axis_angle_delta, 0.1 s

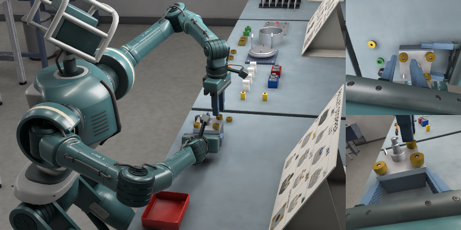R 398 143 26, -4 96 -29, 100 4 0, 84. L 425 206 93, 0 0 -100, -21 -98 0, 30. Base. Camera 796 -1417 943, -27 84 -46, 96 27 -7

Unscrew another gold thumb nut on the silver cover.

right position: -0.1 0.0 0.0; rotation: 0.83 0.21 -0.52 0.2; gripper: 7.4
left position: 0.0 0.0 -1.1; rotation: -0.08 0.91 -0.40 0.5
base: 0.0 0.0 0.0
